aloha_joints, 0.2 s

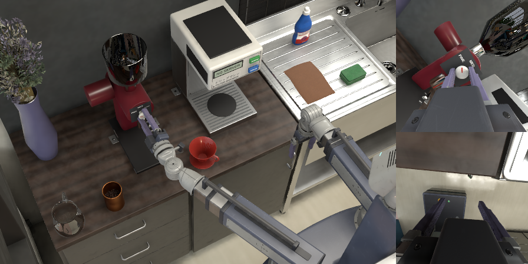R joints 0 2 12 0 -90 0, 465 -170 16, 0 0 -100, 0 -100 0, 80. L joints 23 42 38 95 -23 -31, 730 360 262, 100 1 4, -3 -44 90, 32. Torso joints 564. Camera -374 740 1856, 49 -27 -83, -47 -88 1
[0.402, 0.042, 0.038, 1.666, -0.394, -0.541, 0.40, 0.000, 0.002, 0.012, -0.001, -1.571, 0.000, 1.00, 0.564]

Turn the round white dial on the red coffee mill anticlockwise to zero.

[0.399, 0.042, 0.038, 1.667, -0.391, -0.541, 0.58, 0.000, 0.002, 0.012, -0.001, -1.571, 0.000, 1.00, 0.564]
